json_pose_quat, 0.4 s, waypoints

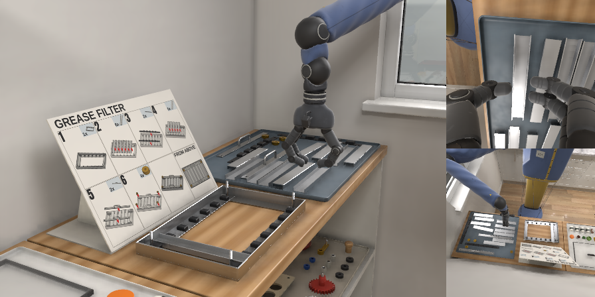R 595 -269 53, 0 0 -100, 100 7 0, 31, tips 0 -27 159, 15 26 160, -15 26 160. Base. Camera 56 973 488, 54 -80 -28, -83 -56 -1
{"arm": {"position": [0.595, -0.269, 0.053], "rotation": [0.003, 0.681, 0.732, 0.001], "gripper": 0.031, "thumb": [0.000, -0.027, 0.159], "index": [0.015, 0.026, 0.160], "middle": [-0.015, 0.026, 0.160]}, "base": [0.000, 0.000, 0.000]}

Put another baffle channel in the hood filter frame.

{"arm": {"position": [0.594, -0.270, 0.037], "gripper": 0.035, "thumb": [0.000, -0.029, 0.159], "index": [0.015, 0.028, 0.160], "middle": [-0.015, 0.028, 0.160]}}
